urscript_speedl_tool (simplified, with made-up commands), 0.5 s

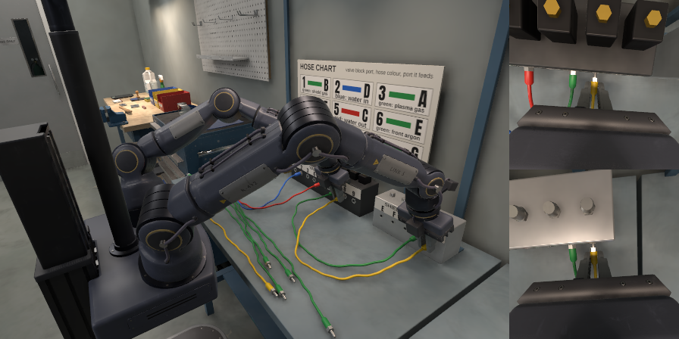R 400 517 624, 29 94 17, 50 0 -87, 12. L 245 517 892, 29 94 17, 50 1 -87, 12. Base. Camera 575, -3 41 91, 100 7 0

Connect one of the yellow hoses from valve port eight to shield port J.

right: speedl(in_tool([0.028, 0.000, 0.010, 0.00, 0.00, 0.00]), a=5)
right: rq_move(255)
left: speedl(in_tool([0.024, -0.003, 0.009, 0.00, 0.00, 0.00]), a=5)
left: rq_move(255)
set_base([-0.002, 0.000, -0.002])
